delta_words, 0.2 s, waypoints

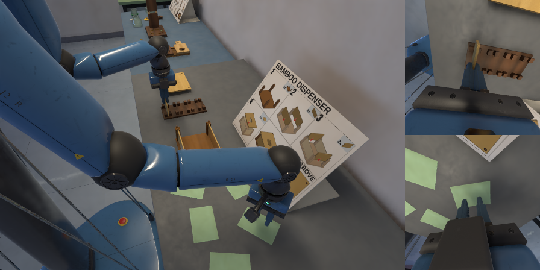R 163 607 317, 0 100 0, 86 0 -51, 22. L -156 584 828, 0 100 0, 96 0 29, 4. Base. Camera 657, 0 69 72, 100 0 0

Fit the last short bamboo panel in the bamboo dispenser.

R right 0 L up 35 near 1 tipaway 0 close 4 B500500500
